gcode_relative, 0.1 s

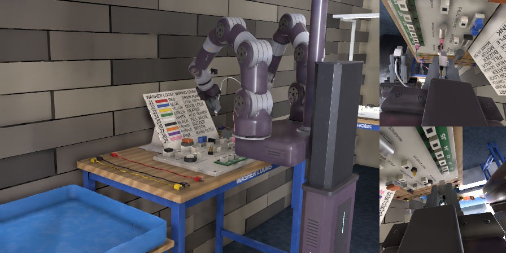R 300 -159 166, 1 62 -78, -99 9 6, 17. L 422 -79 208, 2 -58 -81, 100 -5 6, 17. Base. Camera -652 1317 479, 65 -74 -20, -75 -66 1

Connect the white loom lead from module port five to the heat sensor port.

T1 G91 G1 X-0.1 Y0.2 Z-16.1 A0.1 B-0.9 C0.7 S0.0
T2 G91 G1 X-0.2 Y-0.9 Z-21.9 A-0.9 B0.7 C0.3 S0.2
